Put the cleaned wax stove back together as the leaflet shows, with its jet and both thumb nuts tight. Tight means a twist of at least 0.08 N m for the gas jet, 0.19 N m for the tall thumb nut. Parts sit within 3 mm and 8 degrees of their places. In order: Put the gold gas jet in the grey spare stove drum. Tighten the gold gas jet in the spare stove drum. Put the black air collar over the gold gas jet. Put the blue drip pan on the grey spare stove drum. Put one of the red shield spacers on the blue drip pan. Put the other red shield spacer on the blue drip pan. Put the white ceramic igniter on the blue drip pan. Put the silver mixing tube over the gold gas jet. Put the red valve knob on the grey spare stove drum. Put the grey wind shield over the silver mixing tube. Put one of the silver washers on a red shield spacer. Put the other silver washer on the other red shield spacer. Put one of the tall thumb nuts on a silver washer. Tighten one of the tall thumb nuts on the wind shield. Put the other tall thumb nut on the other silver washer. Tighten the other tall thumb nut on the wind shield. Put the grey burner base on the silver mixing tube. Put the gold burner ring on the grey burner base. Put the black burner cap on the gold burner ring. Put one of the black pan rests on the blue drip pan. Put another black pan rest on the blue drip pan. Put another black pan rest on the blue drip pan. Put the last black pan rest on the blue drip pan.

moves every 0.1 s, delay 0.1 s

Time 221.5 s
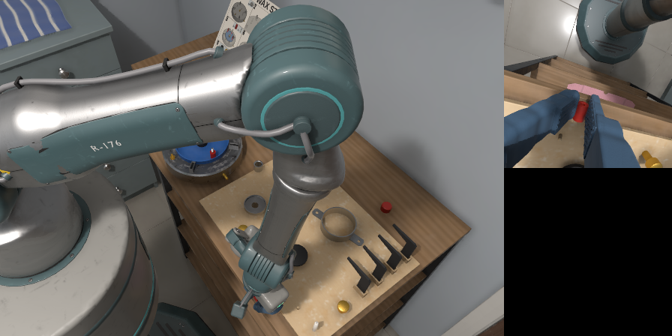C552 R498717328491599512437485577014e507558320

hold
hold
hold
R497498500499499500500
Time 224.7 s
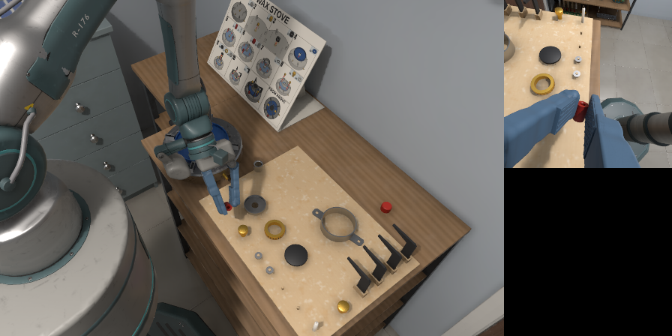C552 R481694371535577446413506452014e457550403

R491494523493485496500
R491495523493485496500
R491495524493484496500
R490495525493485495500
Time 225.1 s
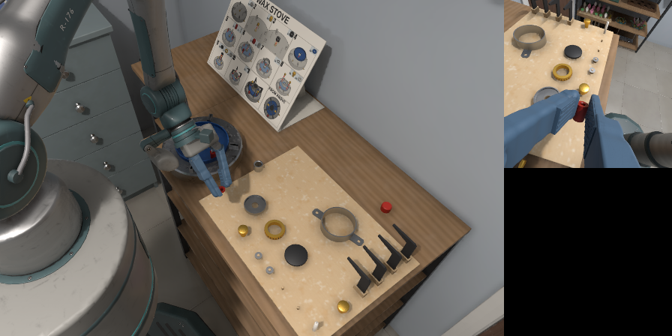C552 R477692382552568448426504432014e442553411

R490495525493486495500
R490496525493486495500
R490496526494486494500
R490496525494487494500
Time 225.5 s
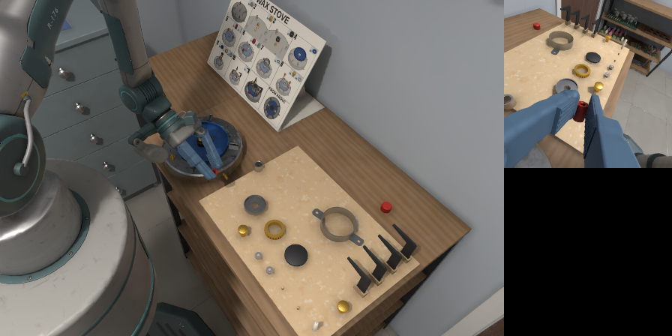C552 R473690394567558454442502418014e428558417

R490496525494488494500
R490496525495489493500
R490496526495490493500
R490496526496490493500
